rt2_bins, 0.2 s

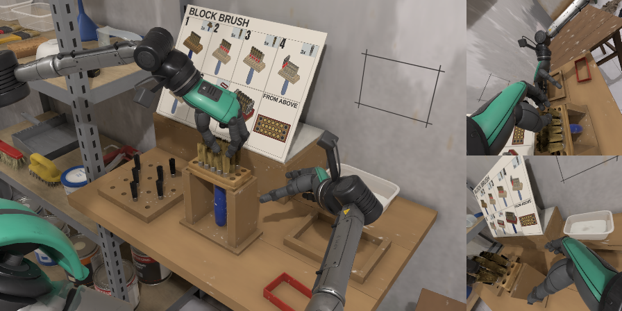R 615 -166 147, -19 86 -47, 98 13 -17, 96, tips 15 -12 123, 21 106 124, 4 106 125, -12 107 122, -28 104 102. L 548 -78 238, 20 6 -98, -39 92 -2, 12, tips 15 -33 124, 23 -61 125, 6 -61 125, -10 -40 65, -21 -39 58. Base. Camera -27 -575 692, 66 54 -53, 63 -78 -1

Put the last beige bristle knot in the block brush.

0 128 128 128 128 128 128 0 128 128 128 128 128 128 128 128 128 128 128 128 128 128 128 128 128 129 128 128 128 221 128 128 128 128 128 128 128 128 128 128 128 129 128 128 129 128 128 128
